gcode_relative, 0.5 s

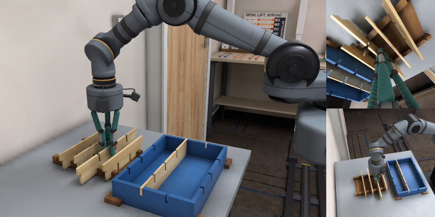R 651 163 48, 0 0 -100, 100 0 0, 11. Base. Camera 172 799 447, 40 -86 -32, -90 -43 0

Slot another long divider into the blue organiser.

G91 G1 X0.6 Y0.5 Z24.9 A0.0 B0.0 C0.0 S0.9
